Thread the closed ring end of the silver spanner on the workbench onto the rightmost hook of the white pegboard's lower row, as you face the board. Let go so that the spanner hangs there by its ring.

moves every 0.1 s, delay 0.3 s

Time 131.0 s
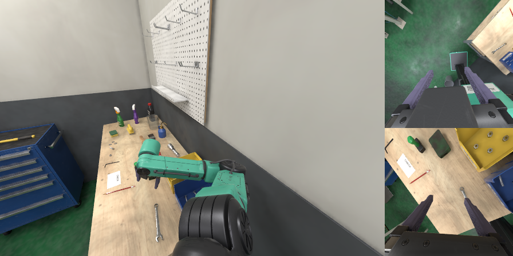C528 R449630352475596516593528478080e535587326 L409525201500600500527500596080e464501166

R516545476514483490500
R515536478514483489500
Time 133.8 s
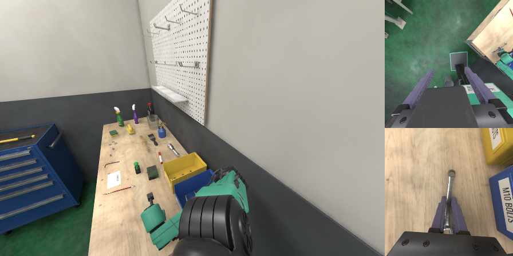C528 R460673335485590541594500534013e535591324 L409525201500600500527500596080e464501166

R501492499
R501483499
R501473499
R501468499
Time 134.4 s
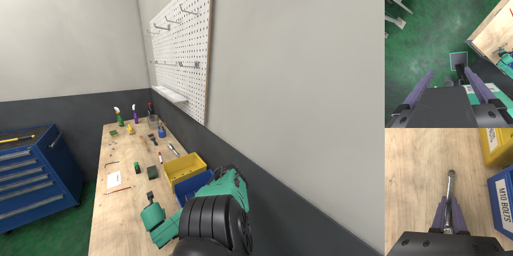C528 R460671335485590541594500534012e536589325 L409525201500600500527500596080e464501166

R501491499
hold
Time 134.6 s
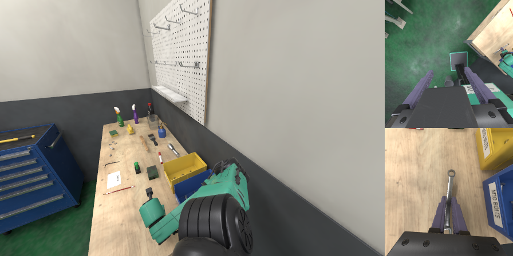C528 R460663335485590541594500534012e536584328 L409525201500600500527500596080e464501166

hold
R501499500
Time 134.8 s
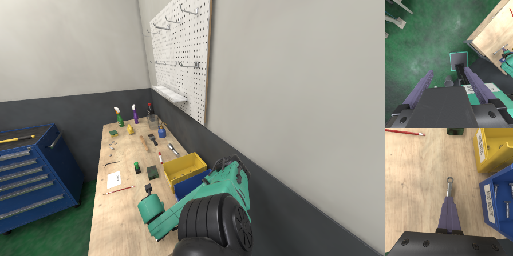C528 R460659335485590541594500534000e537582328 L409525201500600500527500596080e464501166

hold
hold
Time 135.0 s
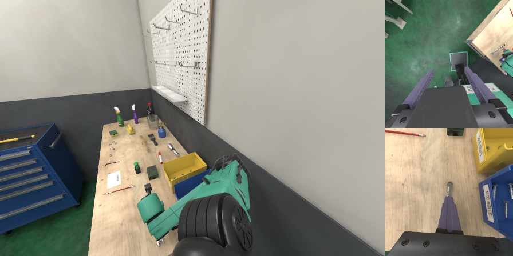C528 R460658335485590541594500534000e537582328 L409525201500600500527500596080e464501167

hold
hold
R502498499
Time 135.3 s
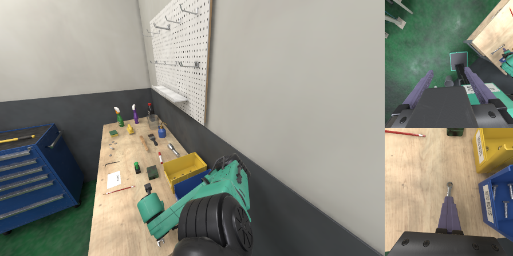C528 R460658335485590541594500534000e537582328 L409525201500600500527500596080e464501167

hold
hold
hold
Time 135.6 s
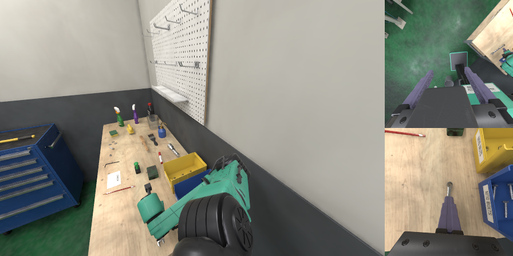C528 R460658335485590541594500534000e537582328 L409525201500600500527500596080e464501167

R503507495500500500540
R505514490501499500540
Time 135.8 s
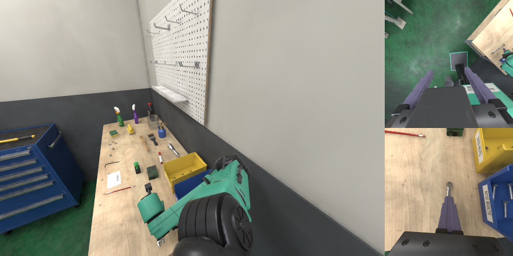C528 R460658335485590541594500534000e537582328 L409525201500600500527500596080e464501167

R505518490501498501540
R504518492500498501540
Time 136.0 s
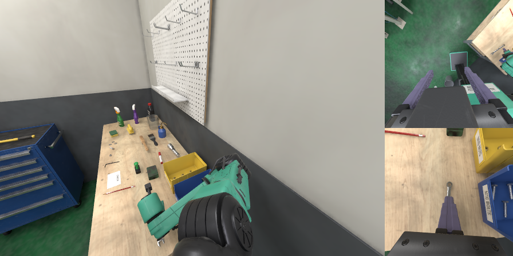C528 R460658335485590541594500534000e537582328 L409525201500600500527500596080e464501166

R503511495
hold
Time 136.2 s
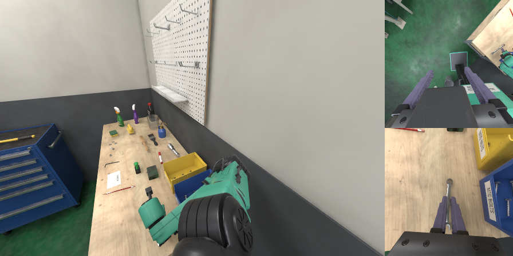C528 R462662333485590542594499535024e537583328 L409525201500600500527500596080e464501166

hold
R500499499
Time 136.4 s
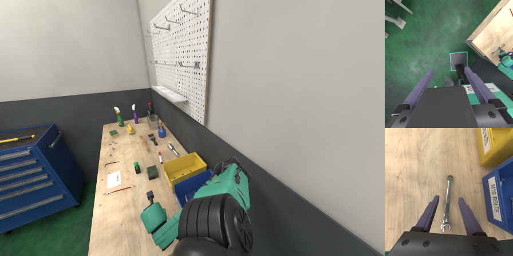C528 R462666331484590541593500536049e537585327 L409525201500600500527500596080e464501167

hold
hold
hold
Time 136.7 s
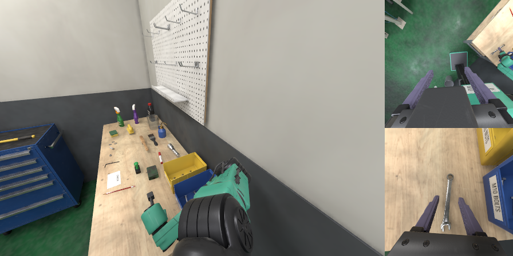C528 R462666331484590541593500536049e537585326 L409525201500600500527500596080e464501167

R501508500500500500491
R501517500500500500485
R501516500
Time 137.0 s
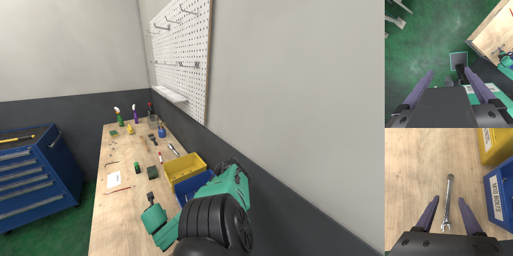C528 R462666331484590541593500536049e537585326 L409525201500600500527500596080e464501167

R501511499500500500486
R501506499
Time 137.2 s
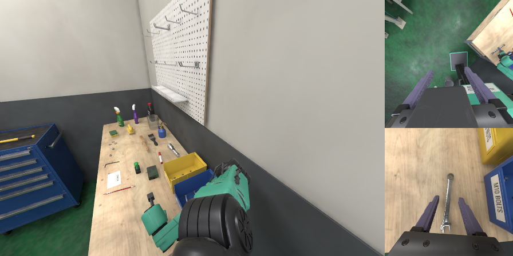C528 R462669331484590541593500536049e537586326 L409525201500600500527500596080e464501167

hold
R501500499
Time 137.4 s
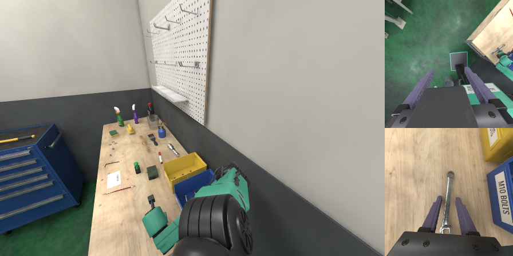C528 R462672332484590541593500536030e537589325 L409525201500600500527500596080e464501166

hold
R500499499500500500469
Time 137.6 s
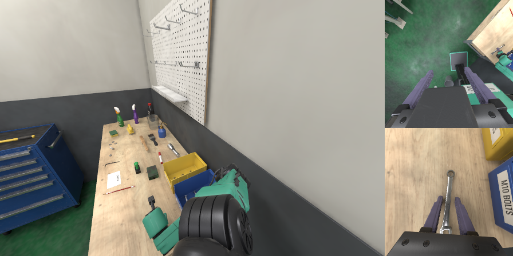C528 R462673332484590541593500536030e537590324 L409525201500600500527500596080e464501167

hold
hold
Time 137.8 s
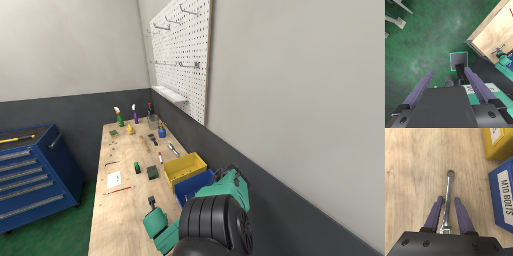C528 R462673331484590541593500536030e537590324 L409525201500600500527500596080e464501167

hold
hold
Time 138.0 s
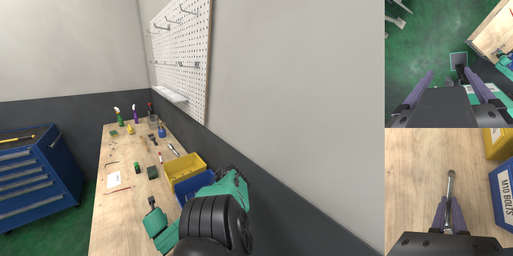C528 R462673331484590541593500536013e537590324 L409525201500600500527500596080e464501167

hold
R501494499
R501488499
R502478500
R501470500e502482509
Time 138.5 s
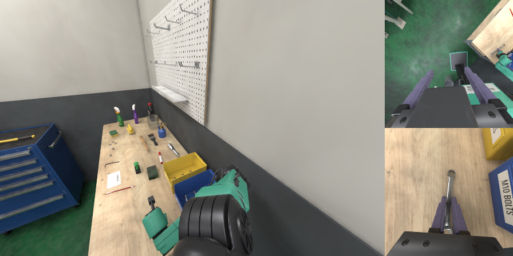C528 R462673331484590541593500536012e537590324 L409525201500600500527500596080e464501167

R501470499
R501475499
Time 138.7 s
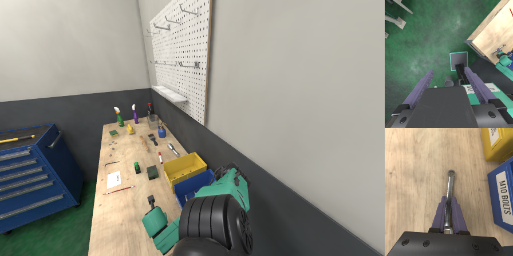C528 R462671331484590541593500536012e537588325 L409525201500600500527500596080e464501167

R501485499
R501494499
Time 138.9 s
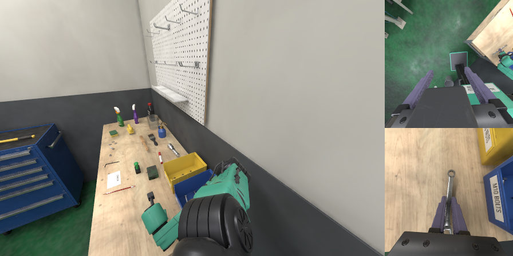C528 R462667331484590541593500536012e537584327 L409525201500600500527500596080e464501166

hold
hold
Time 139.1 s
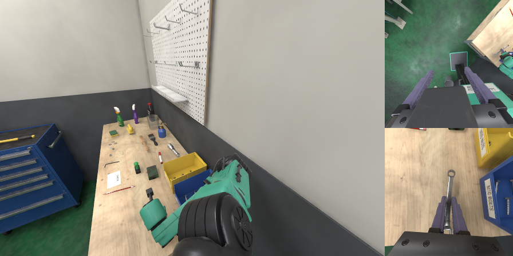C528 R462660331484590541593500536012e538581328 L409525201500600500527500596080e464501167

R486487503500505513500
R473473507501509525500
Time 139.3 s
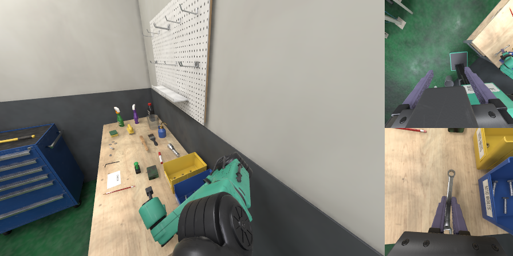C528 R462658331484590541593500536012e538581328 L409525201500600500527500596080e464501167

R471467510501510530500
R474465512502510531500
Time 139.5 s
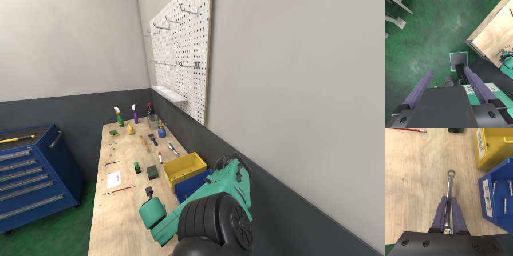C528 R462658331484590541593500536012e538581328 L409525201500600500527500596080e464501167

R477463514504509531500
R480461515505508530500
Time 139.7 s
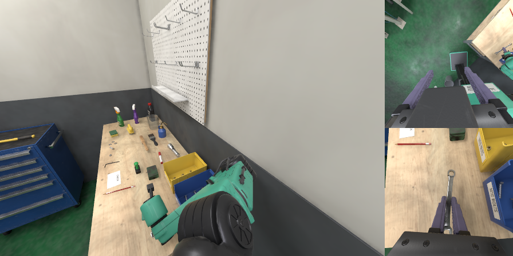C528 R456653333472586542594516530012e542582325 L409525201500600500527500596080e464501166

R485460516507507528500
R489458517510507527500
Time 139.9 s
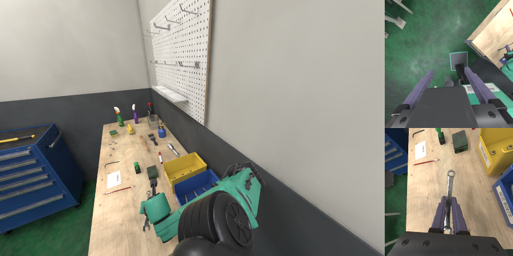C528 R450646336457578546590537523012e547585320 L409525201500600500527500596080e464501167

R494458516514508524500
R498459515517510521500
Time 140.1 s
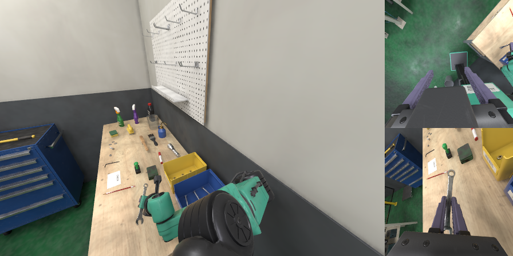C528 R447640338447569550584551519012e551589314 L409525201500600500527500596080e463501167

R501460513519513517500
R503461511520515512500
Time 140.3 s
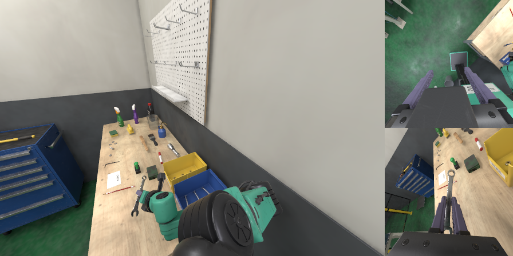C528 R444632342438555556573565518012e554593307 L409525201500600500527500596080e463501167

R505461509520517508500
R507461509519519506500
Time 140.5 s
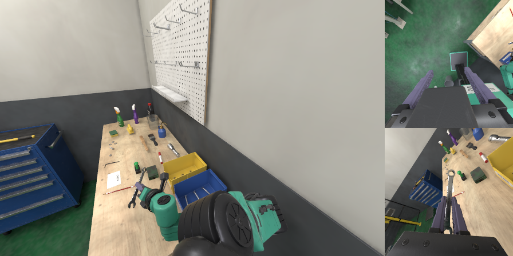C528 R443621347434533568561576522012e554598300 L409525202500600500527500596080e463501167

R509461509517521503500
R511460508516523500500
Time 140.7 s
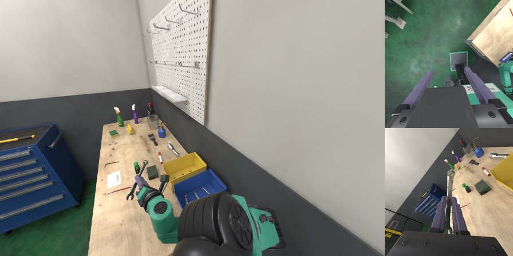C528 R443613349440516578557578527012e551604295 L409525202500600500527500596080e463501167

R512459508513524497500
R513458508511526495500
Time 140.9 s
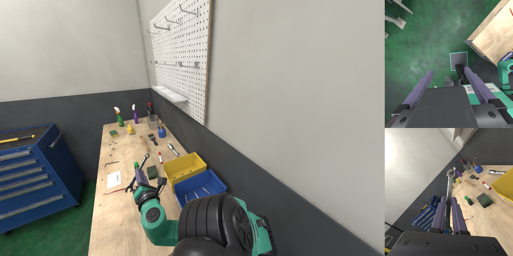C528 R445604351451502587557576530012e545609293 L409525201500600500527500596080e463501167

R513456509507527493500
R514453510504527492500
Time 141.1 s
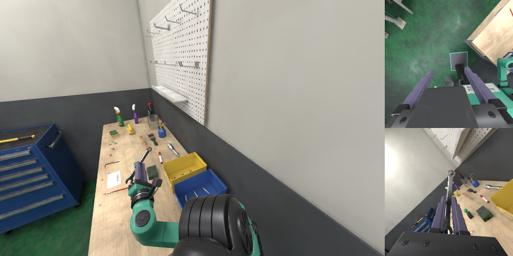C528 R446598353463494593561574529012e538614292 L409525201500600500527500596080e463501167

R516452512500527490500
R517450513497527488500
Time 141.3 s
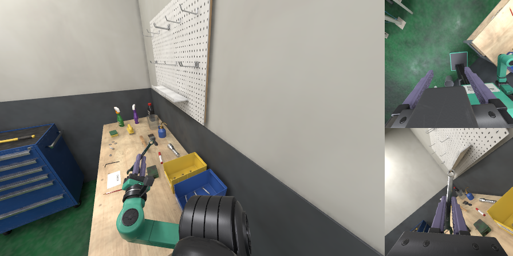C528 R449590355480486597568570524012e527617292 L409525201500600500527500596080e464501167

R519449514493526487500
R521447516489525487500
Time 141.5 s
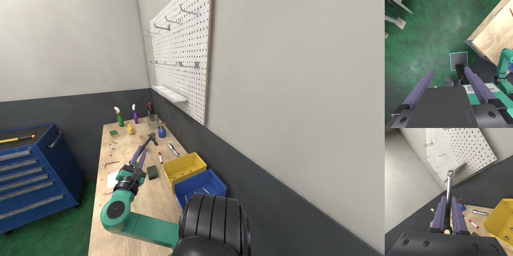C528 R452578358504482598577564509012e515619292 L409525201500600500527500596080e464501167

R522447516486522486500
R523448516484520486500
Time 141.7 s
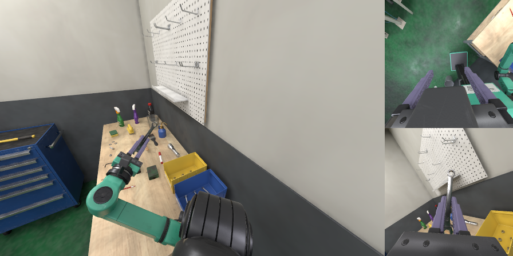C528 R456567361522483596582556491012e502618294 L409525201500600500527500596080e464501167

R525449516482518486500
R527449516480516486500e471450526
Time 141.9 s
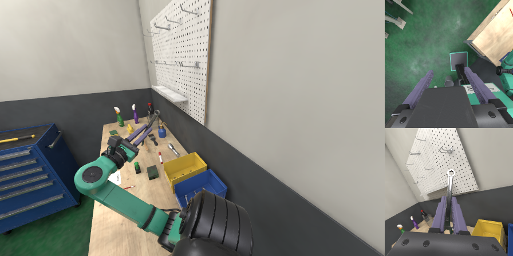C528 R460556364539488591583547471012e489612298 L409525201500600500527500596080e464501166

R528450515479513486500
R529452515478512487500
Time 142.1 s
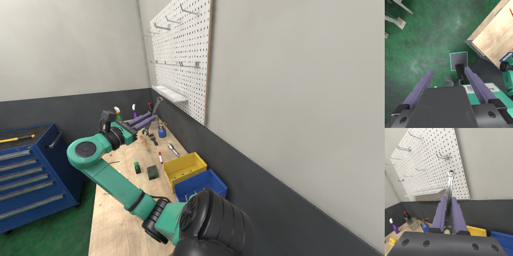C528 R464546368552494585582533453012e478604303 L409525201500600500527500596080e464501166

R528458512478509488500
R524465509480507490500
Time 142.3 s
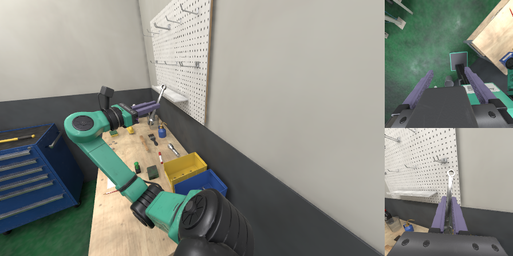C528 R468538370560499580578521442012e471593308 L409525201500600500527500596080e465501166

R518473505486504493500
R512481503492503495500
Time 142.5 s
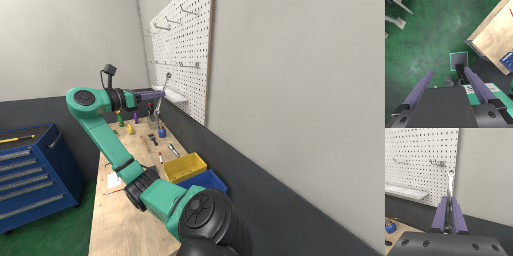C528 R474528374568505573573503432012e468581313 L409526201500600500527500596080e465501166

R506490501
hold
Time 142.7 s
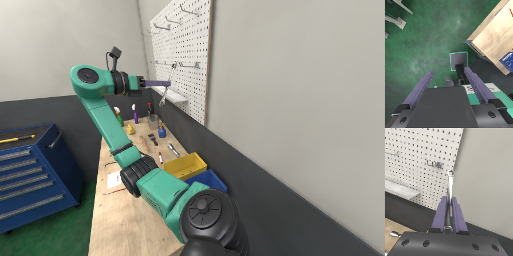C528 R479520376574512567568486428012e466572315 L409525201500600500527500596080e464501166

R501499498
hold
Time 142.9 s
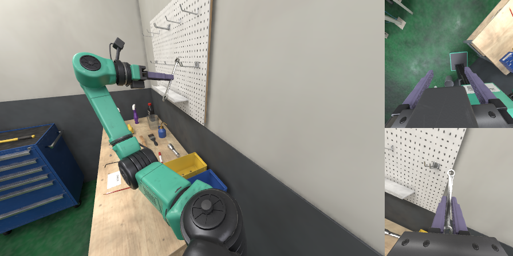C528 R483515378576514563565476428012e466567317 L409525201500600500527500596080e464501166

R502499499499499501500
R500499505497496505500
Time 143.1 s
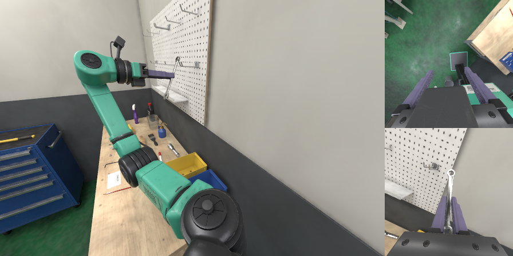C528 R483513378577514562564474427012e466566317 L409525201500600500527500596080e464501166

R498500511495492509500
R497500514493490510500
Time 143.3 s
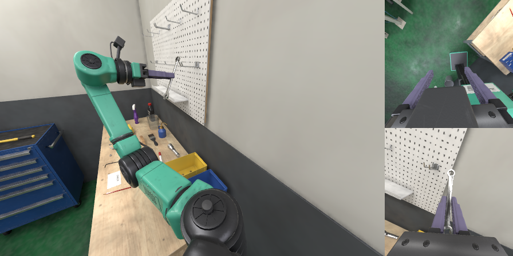C528 R483513378577514562564474427012e466566317 L409526201500600500527500596080e464501166

R496499514493489511500
R496499514493489511500
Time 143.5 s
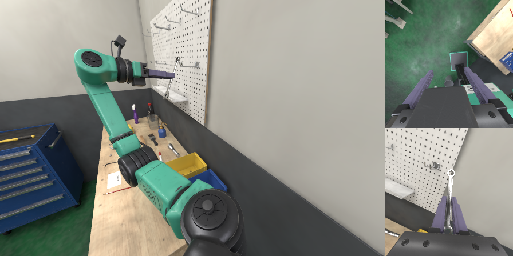C528 R483513379575517564566474430012e465565317 L409525201500600500527500596080e464501166

R496500514493489511500
R497500514493490511500
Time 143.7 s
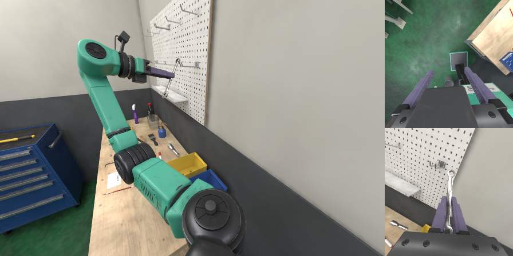C528 R482514383569526568573476436012e464560316 L409525201500600500527500596080e464501166

R497499513493491510500
R498499507496494506500
